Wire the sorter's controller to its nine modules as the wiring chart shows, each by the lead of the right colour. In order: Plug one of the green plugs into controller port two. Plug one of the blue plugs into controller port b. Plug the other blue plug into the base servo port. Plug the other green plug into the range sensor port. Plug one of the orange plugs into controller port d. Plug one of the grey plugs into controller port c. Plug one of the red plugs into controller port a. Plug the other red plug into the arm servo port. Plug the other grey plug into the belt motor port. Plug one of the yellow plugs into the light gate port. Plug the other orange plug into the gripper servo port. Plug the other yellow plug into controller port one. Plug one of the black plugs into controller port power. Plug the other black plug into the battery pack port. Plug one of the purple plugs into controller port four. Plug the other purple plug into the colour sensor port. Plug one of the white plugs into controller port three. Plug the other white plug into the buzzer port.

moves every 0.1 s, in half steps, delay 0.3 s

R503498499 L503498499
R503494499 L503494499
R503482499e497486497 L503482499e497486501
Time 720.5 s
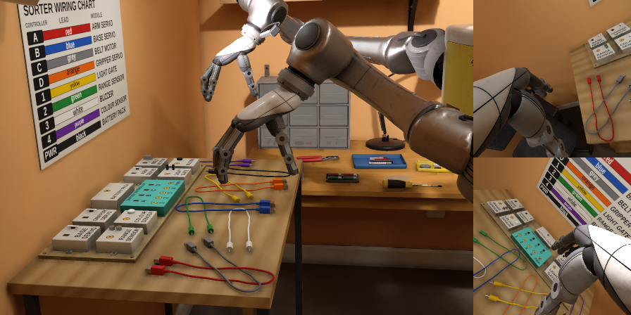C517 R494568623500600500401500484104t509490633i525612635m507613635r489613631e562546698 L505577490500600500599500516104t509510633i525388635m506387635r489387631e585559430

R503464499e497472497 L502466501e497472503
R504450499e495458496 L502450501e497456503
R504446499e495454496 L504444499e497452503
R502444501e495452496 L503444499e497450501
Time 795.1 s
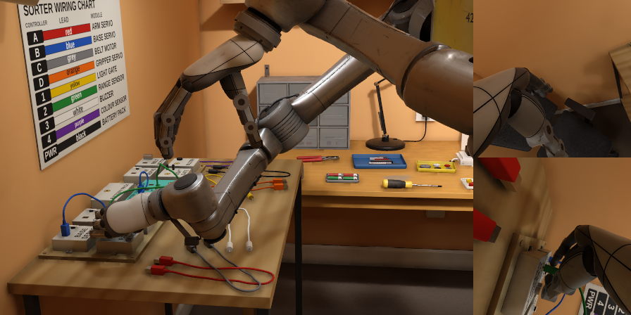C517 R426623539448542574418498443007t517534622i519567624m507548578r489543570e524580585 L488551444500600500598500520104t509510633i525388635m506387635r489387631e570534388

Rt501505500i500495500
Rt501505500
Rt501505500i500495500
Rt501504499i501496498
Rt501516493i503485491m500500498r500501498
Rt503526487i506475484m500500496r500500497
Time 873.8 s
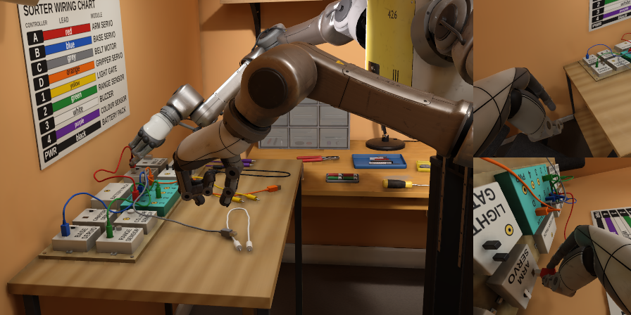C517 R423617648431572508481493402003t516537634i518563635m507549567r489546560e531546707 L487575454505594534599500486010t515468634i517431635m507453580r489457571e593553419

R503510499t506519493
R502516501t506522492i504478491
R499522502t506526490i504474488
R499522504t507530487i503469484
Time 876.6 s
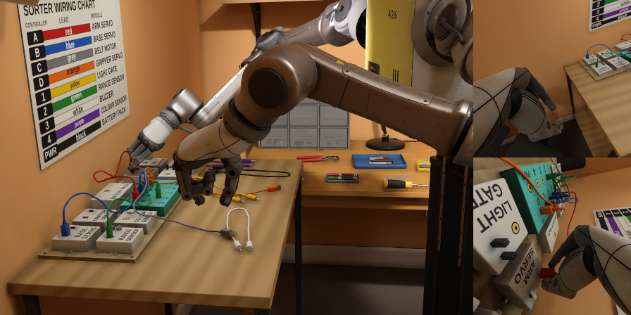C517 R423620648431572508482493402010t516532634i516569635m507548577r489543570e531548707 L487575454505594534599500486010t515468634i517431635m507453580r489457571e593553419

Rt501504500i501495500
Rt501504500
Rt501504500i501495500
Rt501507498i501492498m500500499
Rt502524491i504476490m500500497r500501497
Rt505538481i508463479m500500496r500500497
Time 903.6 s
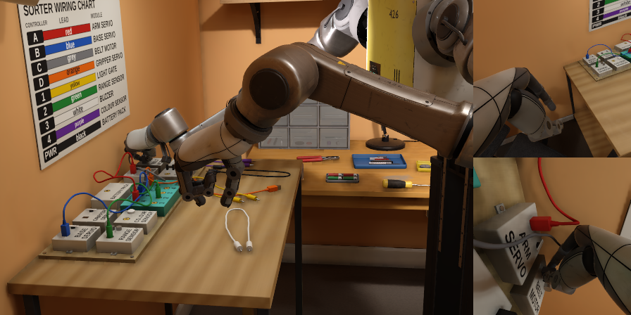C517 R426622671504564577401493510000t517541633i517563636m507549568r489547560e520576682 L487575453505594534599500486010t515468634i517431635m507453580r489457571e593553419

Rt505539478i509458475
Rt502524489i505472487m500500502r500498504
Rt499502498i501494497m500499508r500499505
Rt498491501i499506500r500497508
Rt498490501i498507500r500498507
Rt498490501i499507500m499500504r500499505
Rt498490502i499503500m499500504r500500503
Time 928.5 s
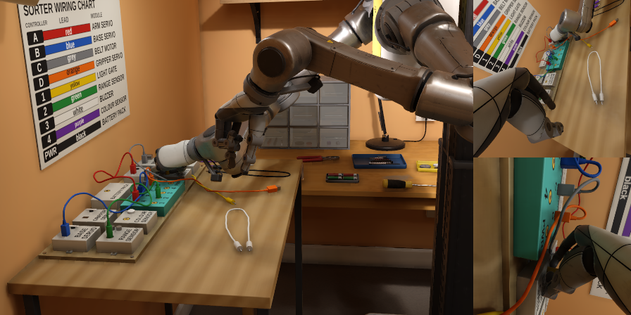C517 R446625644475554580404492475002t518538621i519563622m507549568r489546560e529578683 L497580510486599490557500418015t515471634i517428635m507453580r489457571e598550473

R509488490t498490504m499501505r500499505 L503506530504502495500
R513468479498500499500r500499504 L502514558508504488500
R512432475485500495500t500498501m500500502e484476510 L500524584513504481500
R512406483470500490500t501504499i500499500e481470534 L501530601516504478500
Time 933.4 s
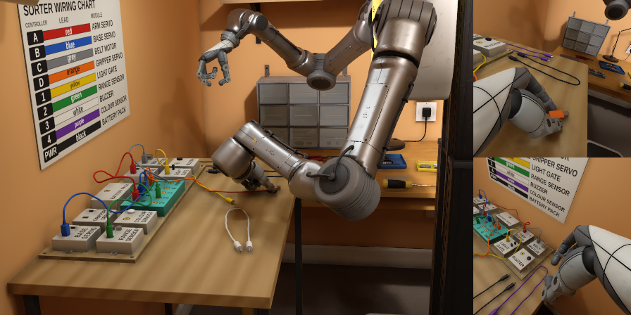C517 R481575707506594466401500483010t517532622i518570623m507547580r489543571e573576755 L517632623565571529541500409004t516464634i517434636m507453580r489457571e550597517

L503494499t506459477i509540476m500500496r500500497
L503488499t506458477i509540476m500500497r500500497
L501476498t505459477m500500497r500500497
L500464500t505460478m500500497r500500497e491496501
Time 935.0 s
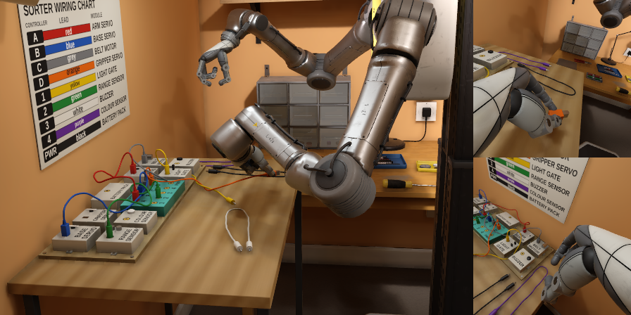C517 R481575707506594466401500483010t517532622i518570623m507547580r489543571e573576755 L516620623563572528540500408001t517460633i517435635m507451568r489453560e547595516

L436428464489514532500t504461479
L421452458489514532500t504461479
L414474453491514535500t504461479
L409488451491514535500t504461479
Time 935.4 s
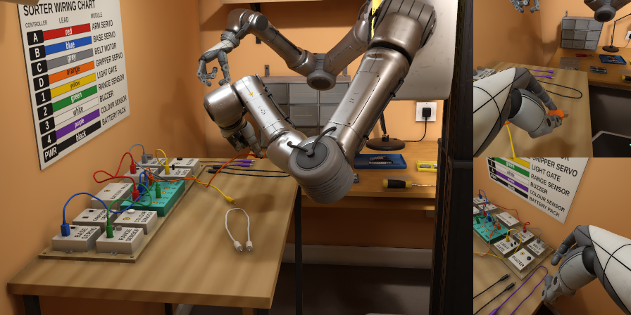C517 R481575707506594466401500483010t517532622i518570623m507547580r489543571e573576755 L508605618549585517532501405001t517460633i517435635m507451568r489453560e537586513

L409496449493514535500t504461479
L409496449493512535500t504461479
L411498450495512536500t504461479
L412496448494512538500t504461479e490484497
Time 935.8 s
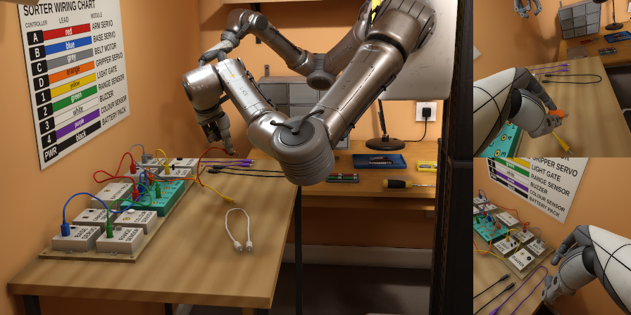C517 R481575707506594466401500483010t517532622i518570623m507547580r489543571e573576755 L488600608528596508522501403001t517460633i517435635m507451568r489453560e528575511

L412498448496514539500t504461479
L411498450496514537500t504461479
L411498450496512537500t504461479
L410498447498512537500t504461479
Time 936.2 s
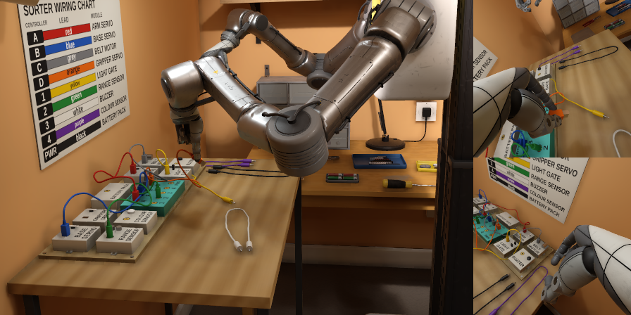C517 R481575707506594466401500483010t517532622i518570623m507547580r489543571e573576755 L468600598504600503513502401001t517460633i517435635m507451568r489453560e526570509

L412500446500512538500t504462479
L410500446500512538500t504462479
L410500446500512538500t504462479
L410500447502512539500t504462479
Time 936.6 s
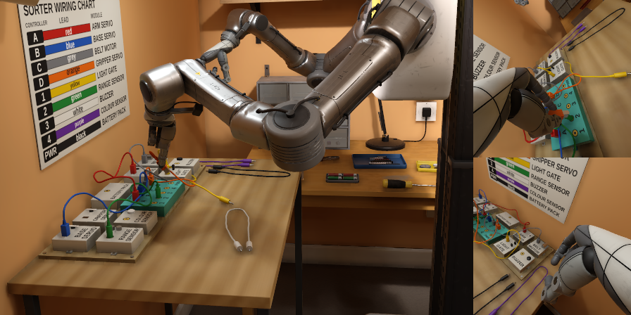C517 R481575707506594466401500483010t517532622i518570623m507547580r489543571e573576755 L448600587479598502502503400001t517460633i517435635m507451568r489453560e524567508

L412502448505512537500t504462479
L414512449505510537500t504462479
L417528452503510535500t504462479
L431544461503508528500t504462479
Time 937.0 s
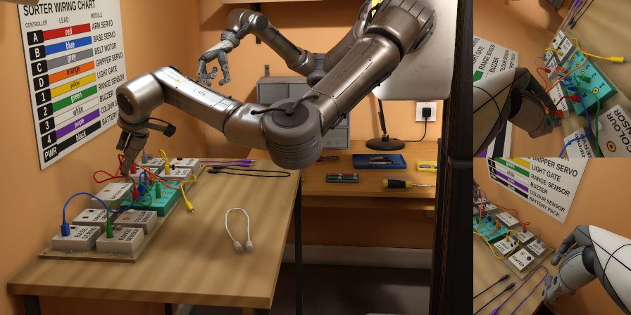C517 R481575707506594466401500483010t517532622i518570623m507547580r489543571e573576755 L428601576455589507492504400001t517460633i517435635m507451568r489453560e523566508

L454558472503506522500t504462479
L476560484503504516500t503462479
L490552492503502511500t505459477
L497534497500500506500t505459477
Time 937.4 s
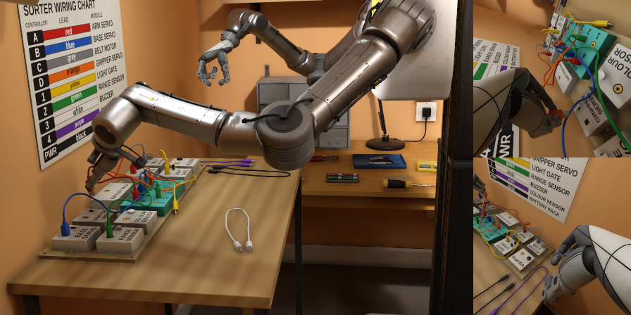C517 R481575707506594466401500483010t517532622i518570623m507547580r489543571e573576755 L411607567438577513484504401001t517460633i517435635m507451568r489453560e521568513

L500514500499500504500t505460477
L502502501t505460477
Lt505460477
Lt505460477
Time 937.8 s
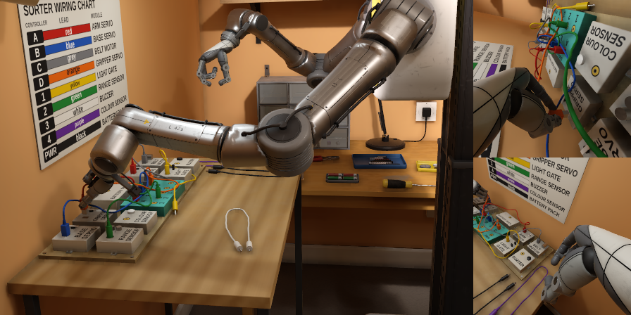C517 R481575707506594466401500483010t517532622i518570623m507547580r489543571e573576755 L408616566433573515482504402001t517460633i517435635m507451568r489453560e521573517

Lt505460478
Lt505460478
Lt505460478
Lt505460477
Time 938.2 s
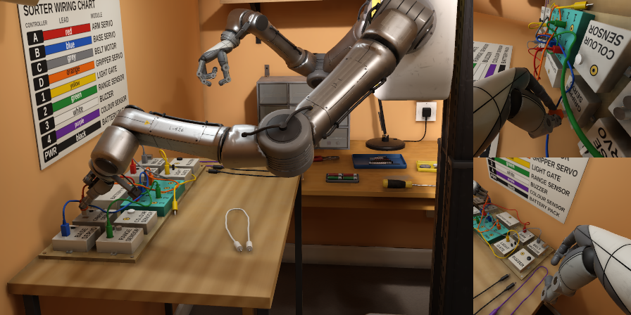C517 R481575707506594466401500483010t517532622i518570623m507547580r489543571e573576755 L409617566433572515482504402001t517460633i517435635m507451568r489453560e521573517

Lt505460477
Lt505460478
Lt505460478
Lt505460478
Lt505460477
Lt505460477
Lt505460478
Lt505460478
Lt505460478
Lt505460478
Lt505460478
Lt505460478
Lt505460478
L503498499502500501500t505460478
L503500499504502499500t505460478
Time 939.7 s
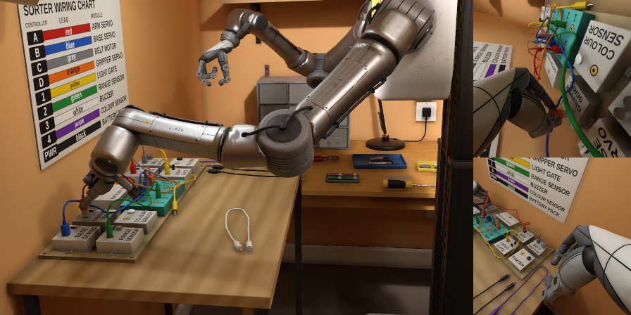C517 R481575707506594466401500483010t517532622i518570623m507547580r489543571e573576755 L409617566433572515482504402000t517460633i517435635m507451568r489453560e521573517

L503502499504504499500t505460478
L502504501503504499500t505460478
L502506501t505460478
L504508501t505460478
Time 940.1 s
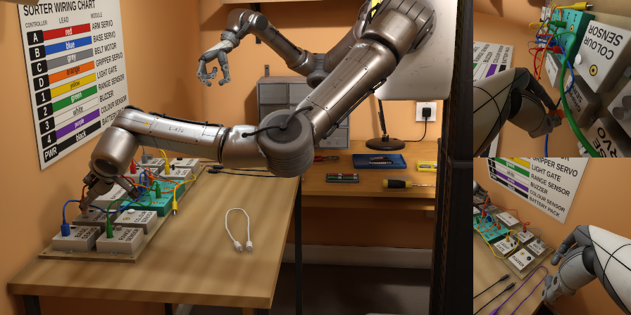C517 R481575707506594466401500483010t517532622i518570623m507547580r489543571e573576755 L409617566433572516482505402000t517460633i517435635m507451568r489453560e521573518

L504508499t505460478
Lt505460478
Lt505460478
Lt505460478
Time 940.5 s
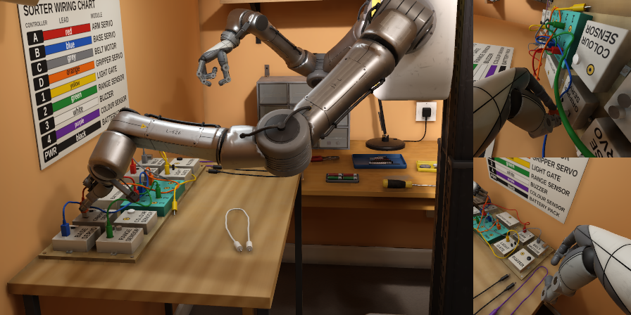C517 R481575707506594466401500483010t517532622i518570623m507547580r489543571e573576755 L409618566434572518480506402000t517460633i517435635m507451568r489453560e520573519

Lt505460478
L502500501t505460478
L500504500497502495500t505461478
L500510500496502492500t505461478
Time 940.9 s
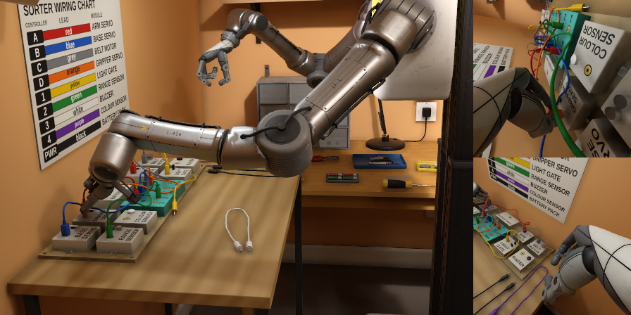C517 R481575707506594466401500483010t517532622i518570623m507547580r489543571e573576755 L409619566433572518480506402000t517459633i517434635m507451568r489453560e520573519

L499516502t505461478
L499522502t505461478
L500520500t505461478
L500520500t505461478
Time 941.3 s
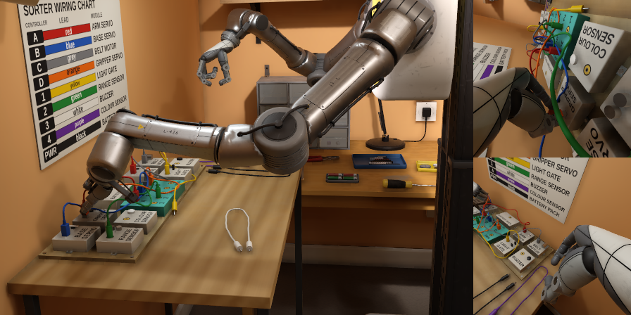C517 R481575707506594466401500483010t517532622i518570623m507547580r489543571e573576755 L409620566436575518479505402000t517459633i517434635m507451568r489453560e519572520

Lt505461478
Lt505461478
Lt505461478
Lt505461478
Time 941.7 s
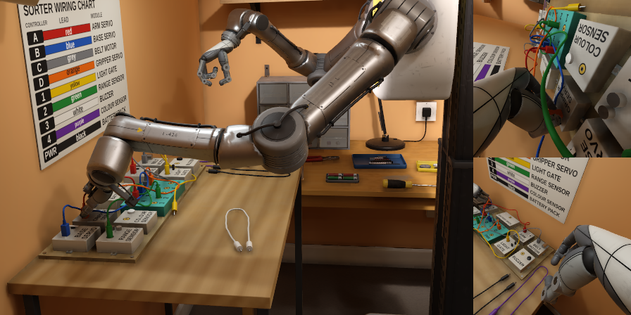C517 R481575707506594466401500483010t517532622i518570623m507547580r489543571e573576755 L408622566436575518479505402000t517459633i517434635m507451568r489453560e518573522

Lt505463480i509541477
Lt502476490i505528488m500500502r500502504
Lt499498499i501508498m499501506r500501505
Lt498508501i499497500m499502511r500503508
Lt499509501i499496500r500502507
Lt498508501i499496500r500501506
Lt498508501i499497500m500500503r500500504
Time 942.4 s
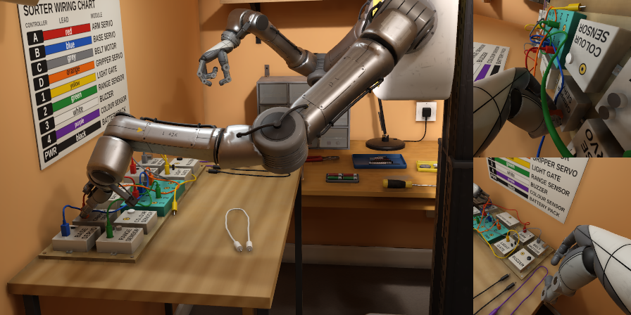C517 R481575707506594466401500483010t517532622i518570623m507547580r489543571e573576755 L408622566436575518479505402002t517461633i517434635m507452572r489455564e518573522

Lt498509501
L505496497t499508501
L514480496t499504501r500500499
L521456494t501498500m500499500
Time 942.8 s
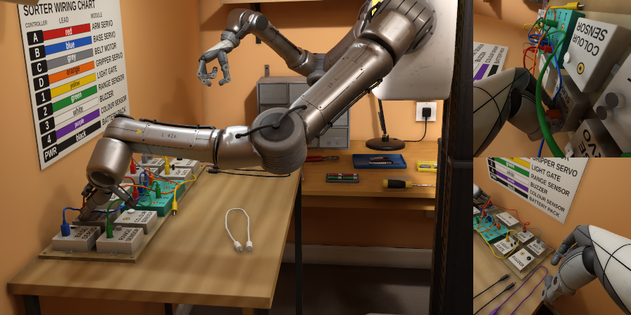C517 R481575707506594466401500483010t517532622i518570623m507547580r489543571e573576755 L408623566436575518479505402008t516467633i516430635m507454580r489456572e518573522

L525432494t501496500
L525418495t501496500i500501500
L520418496
L513430498
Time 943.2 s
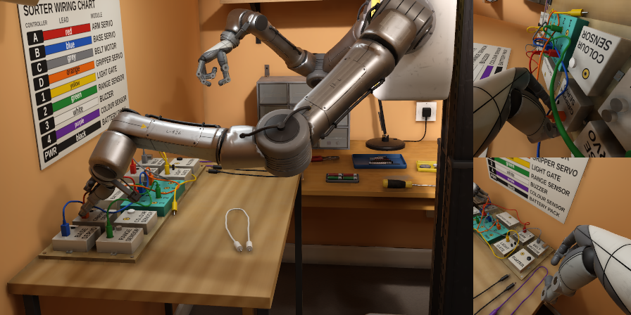C517 R481575707506594466401500483010t517532622i518570623m507547580r489543571e573576755 L411618565436575517480505402014t515471634i516429635m507453580r489456571e520573518

L509444499
L507460498
L505478497
hold
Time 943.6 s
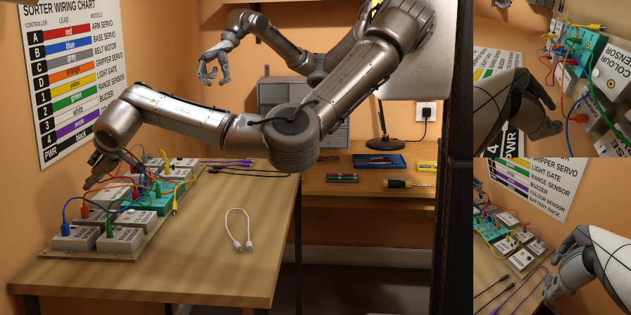C517 R481575707506594466401500483010t517532622i518570623m507547580r489543571e573576755 L414603564436575517480505402010t515468634i516430635m507453580r489457571e523569511

hold
L501498503
hold
hold
L501496503
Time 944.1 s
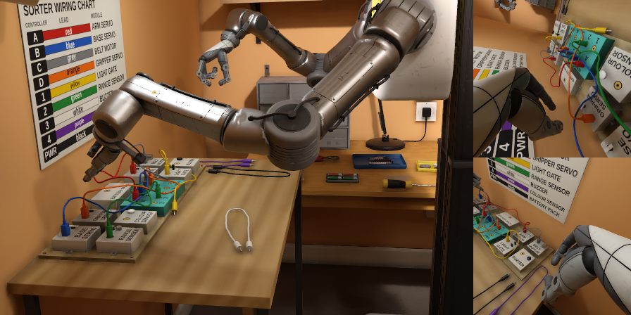C517 R481575707506594466401500483010t517532622i518570623m507547580r489543571e573576755 L415599564436575517480505402010t515468634i516430635m507453580r489457571e523567509

Le493492502
hold
hold
hold
R497512476504504501500t500498500i500501500e487516481 L524494485499494496500
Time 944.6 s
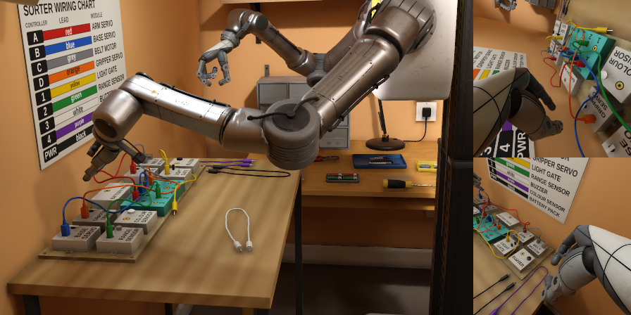C517 R481575707506594466401500483010t517532622i518570623m507547580r489543571e573576755 L414599565436575518479505402010t515468634i516430635m507453580r489457571e523566509

R491530451508510502500 L548490467498484487500
R486546422512516502500 L572486448496476480500
R482554408516518501500 L584484437497472476500
R480560401518520502500 L589484434498472474500
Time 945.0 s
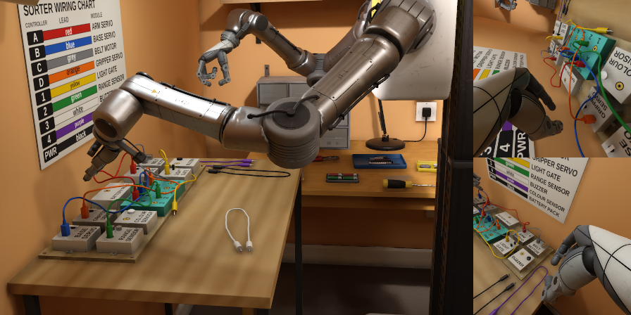C517 R480576705505594466401500484010t517532622i518570623m507547580r489543571e572576754 L416599564437576516481505402010t515468634i516430635m507453580r489457571e524566508

R478562398518520502500 L589486434500470473500
R478564398516520501500 L589486434501470471500
R477564398516520501500 L589484432503470472500
R477562398519520500500 L589484432503470472500
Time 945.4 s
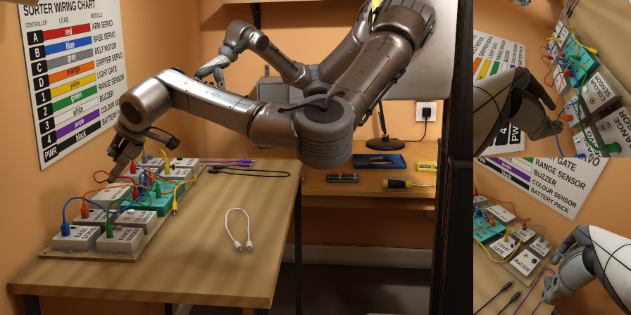C517 R476587688501597476400500496013t516530622i518571624m507547580r489543571e565584743 L432596551447585504500505400010t515468634i516430635m507453580r489457571e537561494

R477560398519520500500 L590484430505470470500
R479554405517518499500 L590484430507470471500
R480544413515516499500 L588486430509468473500
R484534427511514499500 L590486430511468474500
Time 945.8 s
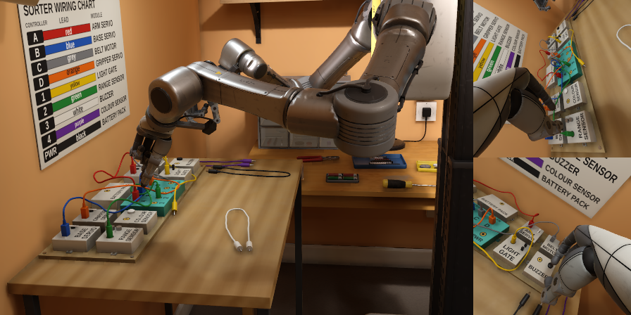C517 R471601668499599488401501510013t516530622i518571624m507547580r489543571e555591725 L451594537465593495523504403010t515468634i516430635m507453580r489457571e552553481

R488522446508512501500 L590486430511468472500
R495512469 L590486430513470473500
L591486429514470475500
L591486427516468476500
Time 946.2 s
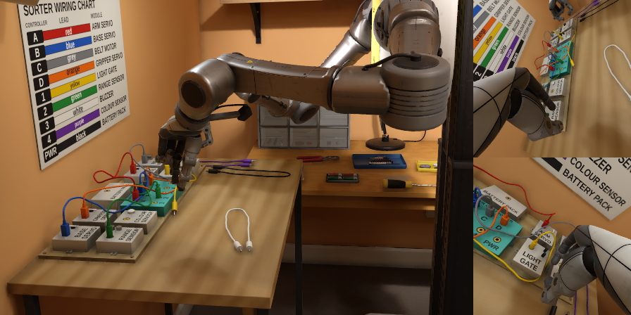C517 R466610650500600498402501522013t516530622i518571624m507547580r489543571e547593707 L469591522484599496545503411010t515468634i516430635m507453580r489457571e569540473

L591486427516468476500
L592488425518468476500
L592488425518470476500
L589488428519470479500
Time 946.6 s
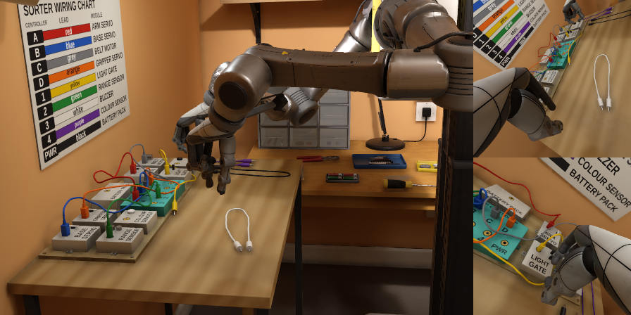C517 R465612646500600500403500525013t516530622i518571624m507547580r489543571e546593702 L488589508500600504563503423010t515468634i516430635m507453580r489457571e588535469

L582488434518472483500
R501498503 L570492445515478486500
L554492457512482489500
L531496476507490492500
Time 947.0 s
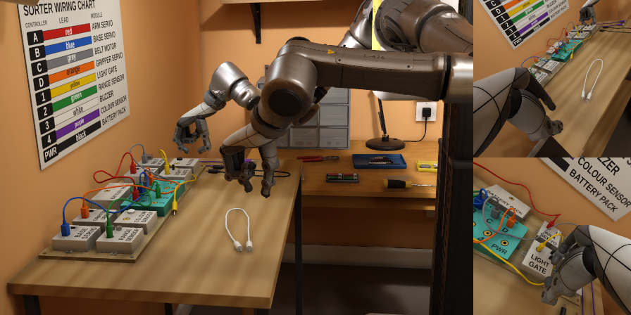C517 R465612646500600500403500525013t516530622i518571624m507547580r489543571e546593702 L505587495512598517577502437010t515468634i516430635m507453580r489457571e606538471

L513498492
hold
L502498501500500500500
R501500496t500501500
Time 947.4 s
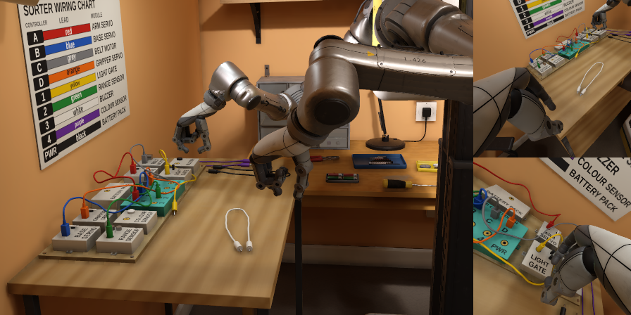C517 R465612646500600500403500525013t516530622i518571624m507547580r489543571e545593702 L518585485516594529587501450010t515468634i516430635m507453580r489457571e615540473

R497512476e485490489
R490526453e472480482
R484540440e473482466
R484548438500500500500e483494455
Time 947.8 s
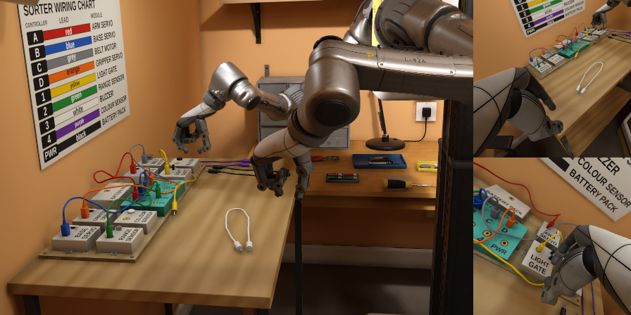C517 R465612646500600500403500525012t516530622i518571624m507547580r489543571e545593702 L518585485517594530587500450010t515468634i516430635m507453580r489457571e615540473

R491554457
R499552479
R502542494
R503530499 L503496503
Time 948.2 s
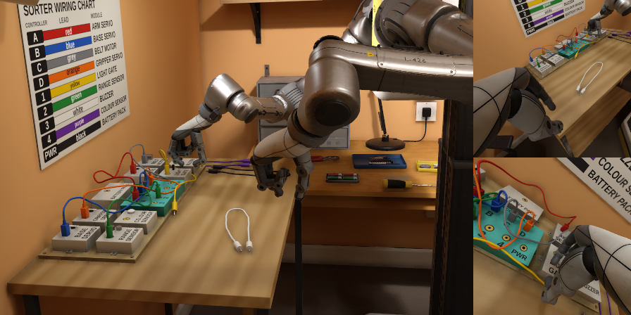C517 R462619636500600500403500525012t516531622i518571624m507547580r489543571e541590696 L518585485517594529587500450010t515468634i516430635m507453580r489457571e615540473

R501514503
R501502503500500500500
hold
hold
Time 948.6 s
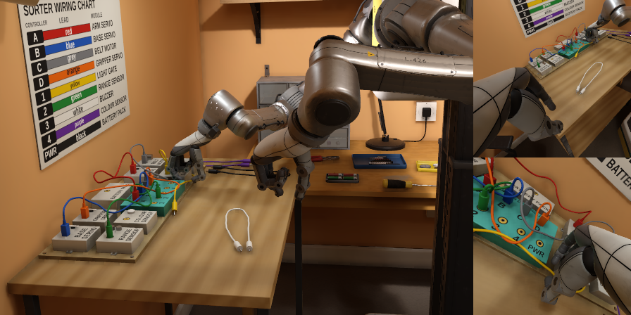C517 R461629632500600500403500525012t516531622i518571624m507547580r489543571e543593693 L518585485517594529587500450010t515468634i516430635m507453580r489457571e615540473

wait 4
Rt500504500i500497500
Rt501505500i500495500
Rt501505500
Rt501505500i501495500
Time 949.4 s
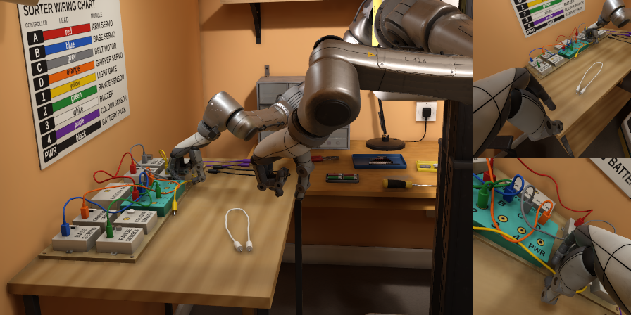C517 R461630632500600501403500525012t516531622i518571624m507547580r489543571e543593693 L518585485517594530587500450010t515468634i516430635m507453580r489457571e615540473

Rt501505500i501495500
Rt501505500i501495500
Rt501505500i500495500
Rt501505500i500495500
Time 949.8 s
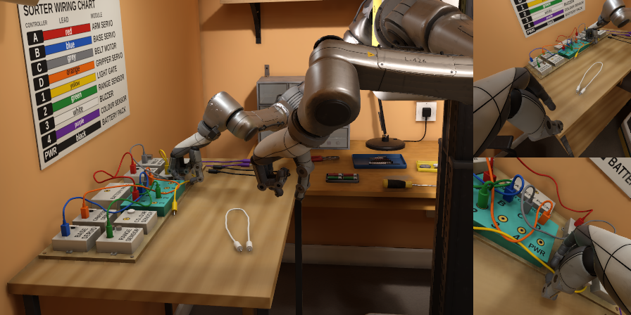C517 R461630632500600501403500525003t517537622i519566624m507547580r489543571e543593693 L518585485517594530587500450010t515468634i516430635m507453580r489457571e615540473

Rt501505500i500495500
Rt501506500i501495500
Rt501506499i501494499
Rt501503499i501497499
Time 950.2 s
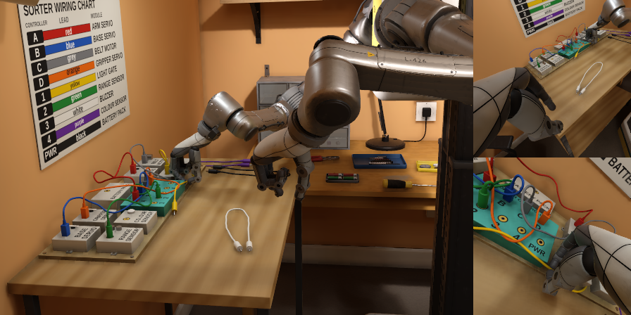C517 R461630632500600501403500525000t518543623i519560624m507547580r489543571e543593693 L518585485517594530587500450010t515468634i516430635m507453580r489457571e615540473

Rt501508496i501493496m500500499r500500499
Rt502512495i502489494m500500497r500500497
Rt502514494i502487493m500500496
Rt501513495r500500497
